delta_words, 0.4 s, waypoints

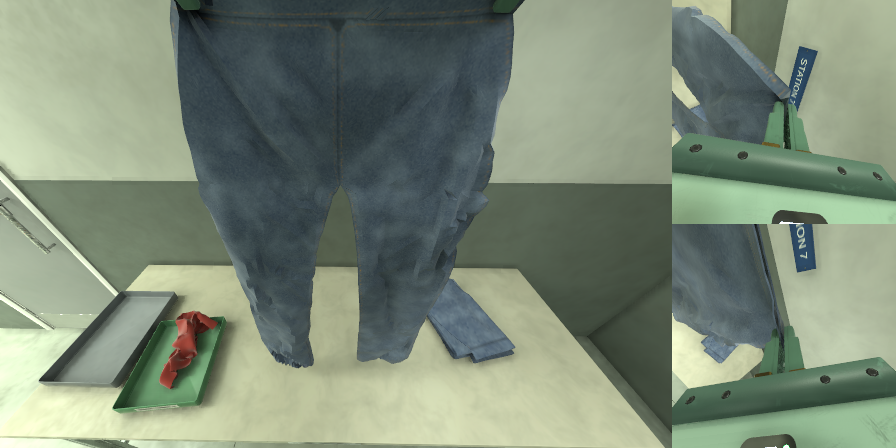R 190 -54 350, 0 64 77, 1 -77 64, 4. L -168 -58 358, 2 64 77, 1 -77 64, 4. Base. Head 0 37. Camera 1810, 0 60 80, 100 0 0

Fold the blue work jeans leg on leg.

R down 62 away 14 tipaway 2 cw 1 tipright 1 close 4 L left 4 down 65 away 11 tipaway 2 ccw 1 tipleft 1 close 4 B500500500 E500501
